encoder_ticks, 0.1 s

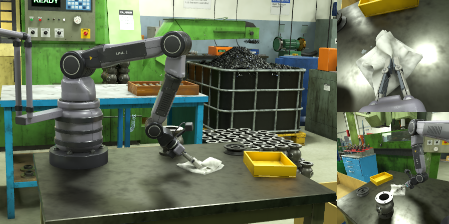R joints -6 72 128 152 67 -11, 394 128 819, 58 49 -65, 64 -77 -1, 3. Camera 994 -1301 1274, -44 88 -18, 89 45 3
1977,2867,3508,3783,2809,1921,3

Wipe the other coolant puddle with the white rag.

1959,2855,3438,3783,2734,1965,0
